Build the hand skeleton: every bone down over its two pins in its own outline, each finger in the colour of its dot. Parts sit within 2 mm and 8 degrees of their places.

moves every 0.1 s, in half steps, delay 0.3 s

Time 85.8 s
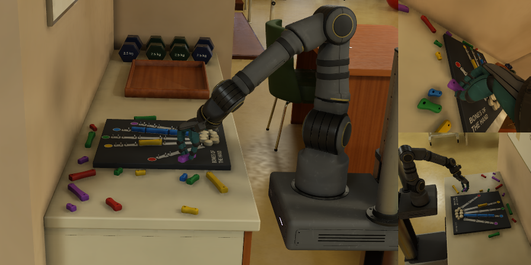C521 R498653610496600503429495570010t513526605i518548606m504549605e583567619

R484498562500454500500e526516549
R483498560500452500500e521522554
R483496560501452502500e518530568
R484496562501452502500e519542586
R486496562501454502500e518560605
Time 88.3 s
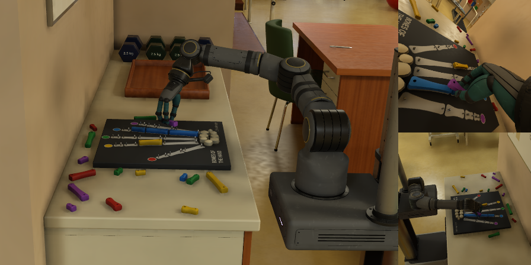C521 R481652674498600495444495417010t513526605i518548606m504549605e568614672

R494506518502484499500e442512470
R498510507e473510484
R499514502e495506497
R501514502e502506501
R498512501e502504501
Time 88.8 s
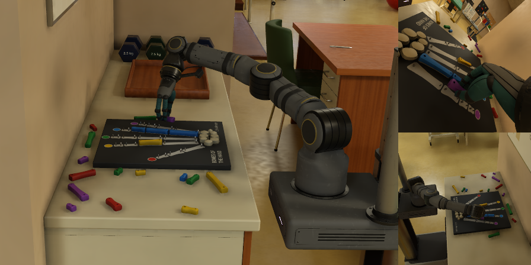C521 R479653682498600494465494406010t513526605i518548606m504549605e549617664

R498510501
hold
hold
R500500500
hold
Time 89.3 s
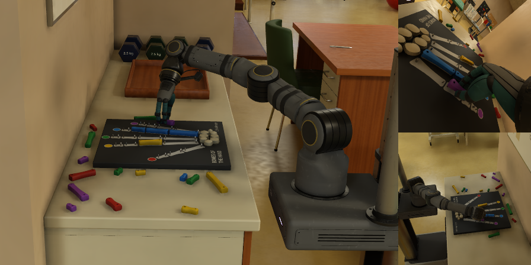C521 R479656683499600495466495406010t513526605i518548606m504549605e548619664

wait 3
R501500498
hold
hold
R499498498
hold
hold
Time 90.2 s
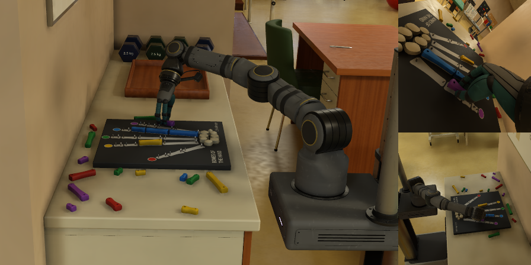C521 R479656682499600495466495406010t513526605i518548606m504549605e549619664

R500500500501498502500
R500502500501496502500
R501504502
R500504500
R500506500
R499506498
R500506500t500512497i500491497m500497499
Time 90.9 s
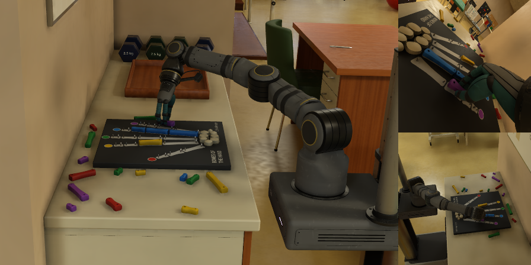C521 R479656682498600495467495406010t513526605i518548606m504549605e549619664

R500506500
hold
hold
hold
R500504500
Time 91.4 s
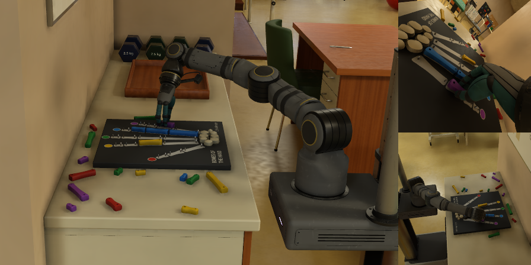C521 R479658682498600495468495406010t513526605i518548606m503550605e549619665

R500506500
R500508500
R500506500
R500504500e502494499
hold
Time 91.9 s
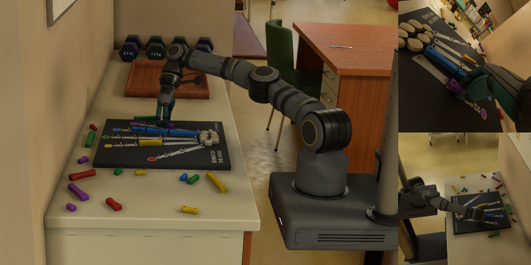C521 R479659683498600495467495406010t513526605i519548606m503550605e549620665

hold
hold
Rt502512497
Rt502509498i499493498m500497500
R500502500t501503499i500498499m500499499
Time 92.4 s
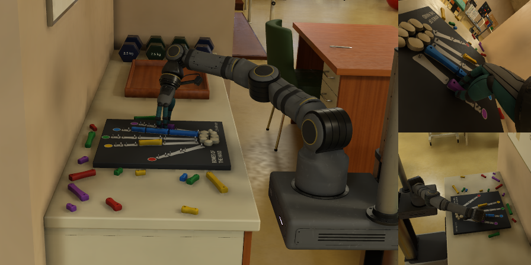C521 R479659683498600495467495406010t513526605i519548606m503550606e549619665

R500500500t500499500i500501500m500500499
Rt500498500m500501500
R500496500t500497500i500501500m500502500
R499492498t500497500i500502500m500502500
R499484498t500494500i500507499m500506499
R499472498t500494500i499509499
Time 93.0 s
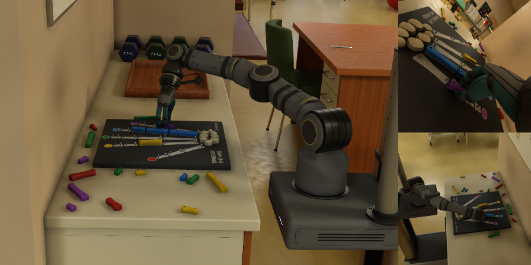C521 R479659683498600495467495406013t513526605i519550606m503552606e549619665

R499466498t500497500i499507499
R499472498i499503500
R499484498t500501500
hold
hold
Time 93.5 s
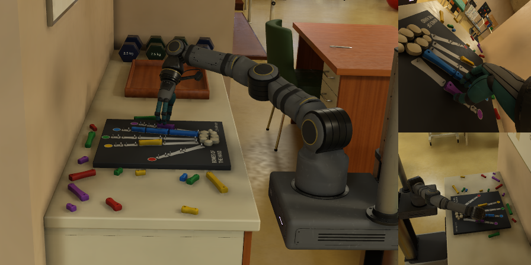C521 R479655683498600495467495406026t512519605i518558605m503557605e549617664

hold
R501496481t500498500i500502500m500503500
R504492462t500497500i500503500m500504500
R510486431500498500500
R515486411
R520486391
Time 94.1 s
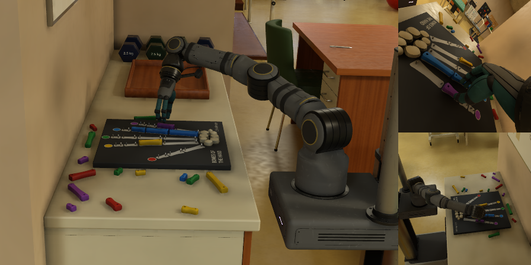C521 R479653682498600495467495406026t513520605i518558606m503558605e549617664

R522488380498498501500
R522488374e558452499
R522490372498498501500
R524494372
R524496373498498501500
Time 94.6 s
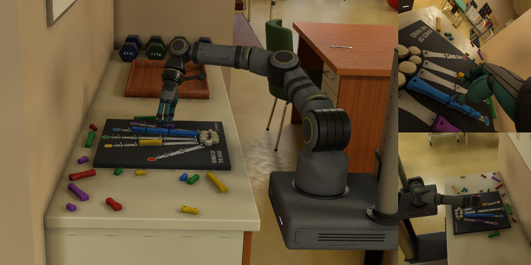C521 R482651664498600496468495405031t512517605i518561606m503562605e564608668

R525498375
R525498375498496499500
R527500375
R527500375
R528502374
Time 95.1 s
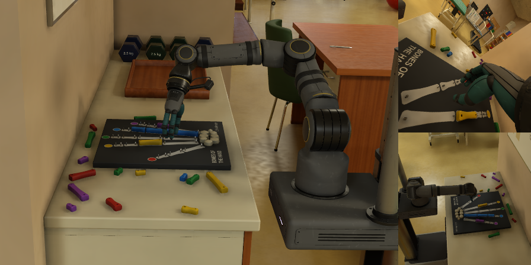C521 R487650638498600495470495405032t512517605i518561606m503562605e572599666

R526504373498498501500
R527504375
R525504377
R524504380500498500500
R522506380
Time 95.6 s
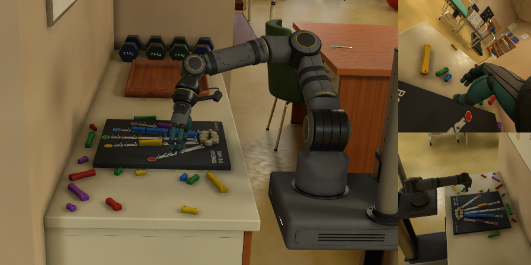C521 R493650611498600495471495404032t512517605i518561606m503562605e573593662

R519510377498496501500
R518510375
R517512379
R518512388
R515514409
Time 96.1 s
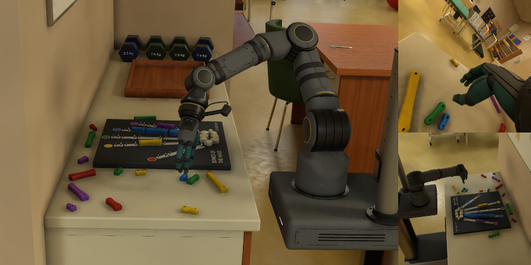C521 R498651586499600495472495404032t512517605i518561606m503562605e568586655

R512512430500498500500
R508510459
hold
hold
hold
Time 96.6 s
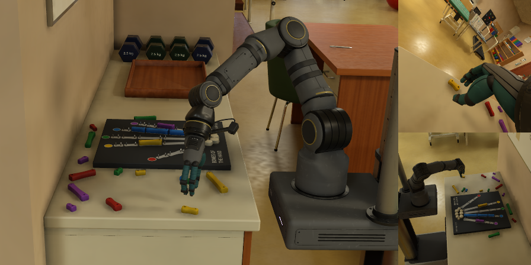C521 R501654565498600494473494404032t512517605i518561606m503562605e559582645

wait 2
R498504492498504499500t500503500i500499500
R496510485t501507499i500496499m500499500
R496516478500504500500t500503500i500497500m500498500
R497520480500502500500t500503500i500498500m500499500
R496524486t500505499i500497500m500498500
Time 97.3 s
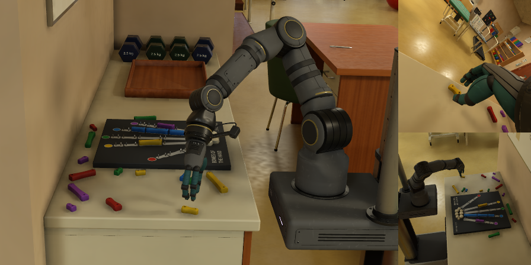C521 R502655561499600494473494404030t512518605i518561606m503562605e558581643

R498528494t500499500i500501500m500498500
R498526501i500501500
R501524502
R501516502
R500510500
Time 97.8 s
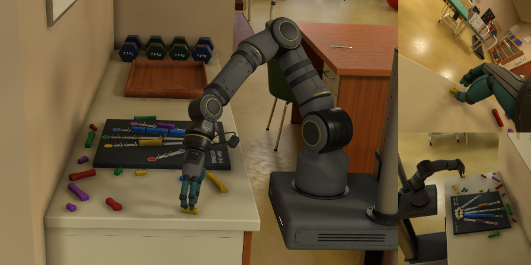C521 R502660557499600494472494404022t513523604i518558605m503559605e554581640

hold
R499502502
hold
hold
hold
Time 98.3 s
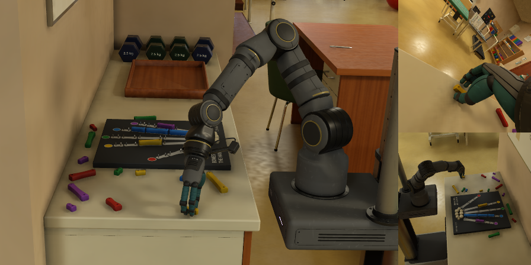C521 R502663557499600494472494404025t513521604i518559605m503558605e553582640

Rt500503500i500497500m500498500
Rt500505500i500495500m500496500
Ri500495500m500496500
Rt500504500i500495500m500496500
Rt500504500i500495500m500495500
Rt500504500i500495500
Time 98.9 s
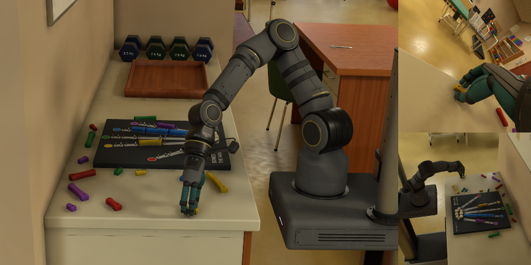C521 R502663558499600494472494404019t513524604i518555605m503556605e553582640

Rt500504500i500494500m500495500
Rt500499500i500499500m500497500
R500500500t500504499i500497499m500499500
Rt501509497i500495498m500499499
Rt501512496i500494497
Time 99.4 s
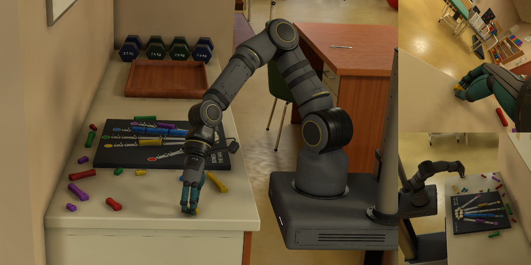C521 R502663557499600494472494404011t513527605i518550606m503551605e553582640

Rt501512497i499493498m500497499
hold
hold
Rt501510497i500492497m500496498
hold
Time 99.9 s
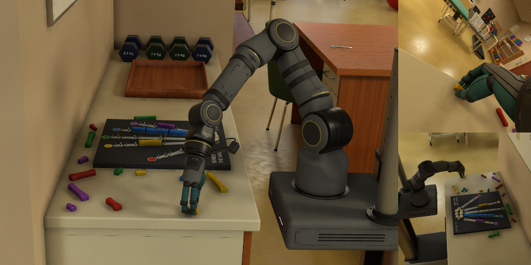C521 R502663557499600494472494404010t513528604i518550606m503551605e553582640

hold
hold
R498494501
R498488501
R499478502
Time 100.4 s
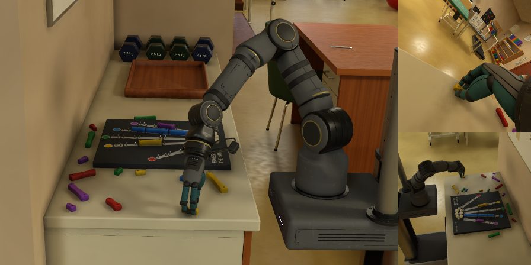C521 R502663557499600494472494404009t513528605i518549605m503550605e553582640

R501470502
R501462502
R501458502500502500500
R496466507500508500500
R490480515500514500500
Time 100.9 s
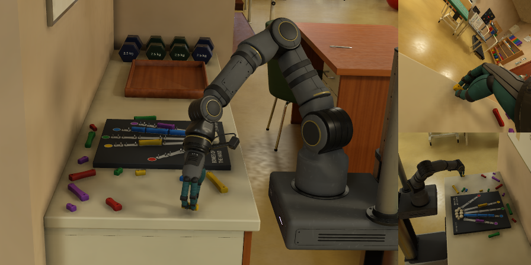C521 R502659558499600494472494404009t513528605i518549605m503550605e554582640

R483492529500524500500
R480498541500532500500
R478496549500540500500
R475496552500544500500
R472494551500546500500
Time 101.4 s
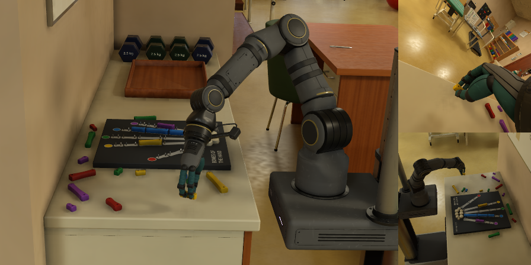C521 R500654560498600494463494407009t513528605i518549605m503550605e559579640

R472496551500546500500
R473496553500546500500
R473498555500546500500
R473496555500546500500
R473498553500546500500
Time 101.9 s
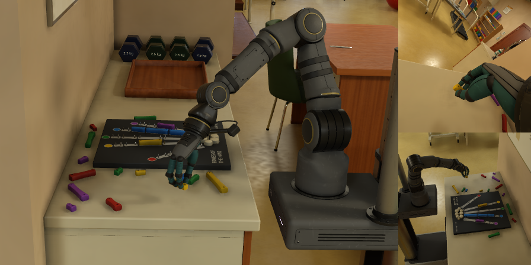C521 R495653570497600494439494421009t513528605i518549605m503550605e568573636

R473498553502546499500
R471498553502546499500
R469498556502546499500
R469496556500546500500
R467498554500546500500
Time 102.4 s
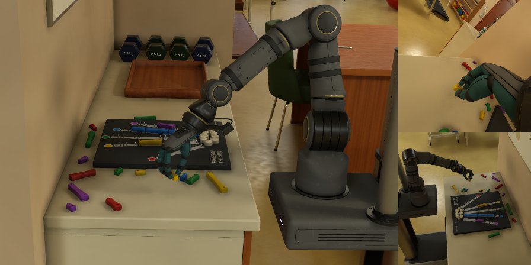C521 R490653582495600496414494449009t513528605i518549605m503550605e576569627

R469498554500546500500
R471500553500546500500
R471500555501546502500
R472500557501546502500
R471500555500548500500
